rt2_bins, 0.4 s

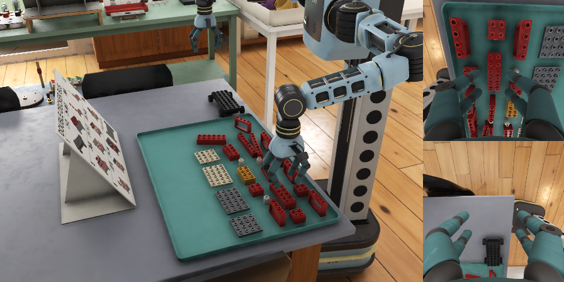R 459 -281 921, 0 0 -100, -98 -21 0, 80, tips 19 -48 131, 19 48 131, -19 48 131, -19 -48 131. L 322 525 834, 0 0 -100, 97 23 0, 40, tips 19 28 131, 19 -28 131, -19 -28 131, -19 28 131. Base. Camera 574 1417 1510, -6 -85 -52, -100 9 -3

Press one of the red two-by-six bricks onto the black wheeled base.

0 128 128 128 128 128 128 72 128 128 128 128 128 128 128 128 128 128 128 128 129 128 105 128 128 128 164 128 128 128 128 128 128 128 128 128 128 128 128 128 128 128
